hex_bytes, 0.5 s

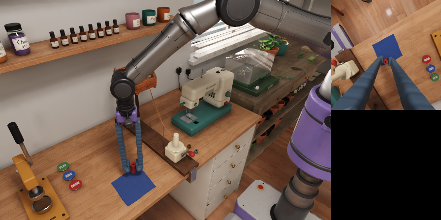R -149 789 698, 0 100 0, -99 0 -12, 24. Camera 1616, 0 57 82, 100 0 0

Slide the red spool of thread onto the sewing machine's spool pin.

78C7932A6800800800E3D
